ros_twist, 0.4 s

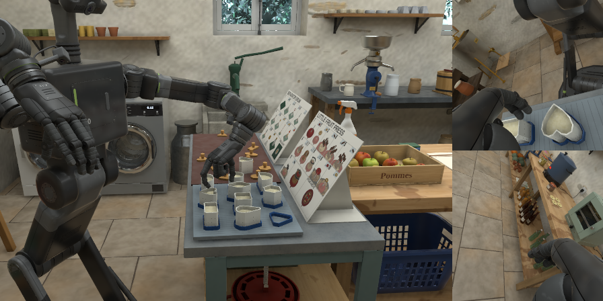R 371 -361 362, 0 0 -100, 100 0 0, 96, tips 15 -12 123, 21 106 124, 4 106 125, -13 107 122, -28 104 102. L 387 178 118, 0 0 -100, 58 81 0, 71, tips 15 -4 124, 24 -90 125, 6 -90 125, -10 -41 66, -22 -40 59. Base. Camera 902 -796 587, -43 85 -32, 89 45 0

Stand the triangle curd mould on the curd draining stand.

right_twist: {linear: {x: -0.002, y: 0.001, z: 0.001}, angular: {x: 0.00, y: 0.00, z: 0.00}}
right_gripper: {position: 0.096}
right_thumb: {thumb_x: 0.000, thumb_y: 0.000, thumb_z: 0.000}
right_index: {index_x: 0.000, index_y: 0.000, index_z: 0.000}
right_middle: {middle_x: 0.000, middle_y: 0.000, middle_z: 0.000}
right_ring: {ring_x: 0.000, ring_y: 0.000, ring_z: 0.000}
right_little: {little_x: 0.000, little_y: 0.000, little_z: 0.000}
left_twist: {linear: {x: -0.033, y: 0.158, z: 0.002}, angular: {x: -0.02, y: 0.00, z: 0.69}}
left_gripper: {position: 0.071}
left_thumb: {thumb_x: 0.000, thumb_y: 0.000, thumb_z: 0.000}
left_index: {index_x: 0.000, index_y: 0.000, index_z: 0.000}
left_middle: {middle_x: 0.000, middle_y: 0.000, middle_z: 0.000}
left_ring: {ring_x: 0.000, ring_y: 0.000, ring_z: 0.000}
left_little: {little_x: 0.002, little_y: 0.000, little_z: 0.002}
cmd_vel: {linear: {x: 0.000, y: 0.000}, angular: {z: 0.000}}
